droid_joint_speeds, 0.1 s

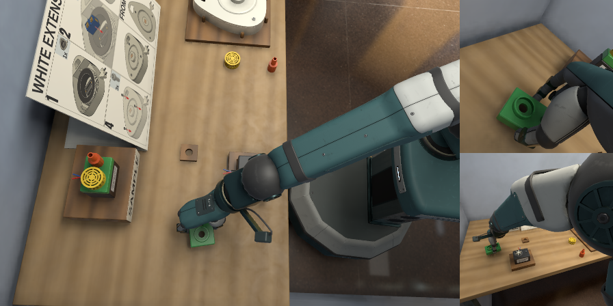R joints -26 31 95 16 15, 623 297 36, -4 15 -99, 97 24 0, 30, tips 15 15 124, 17 76 126, 6 45 64. Torso joints 480. Camera 604 366 769, -3 -32 -95, -99 -11 7

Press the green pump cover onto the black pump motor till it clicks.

[0.01, -0.03, -0.02, 0.05, 0.00, 0.85, 0.000, 0.000, 0.000, 0.000, 0.000, 0.000, 0.000, 0.000, 0.000, 0.000]
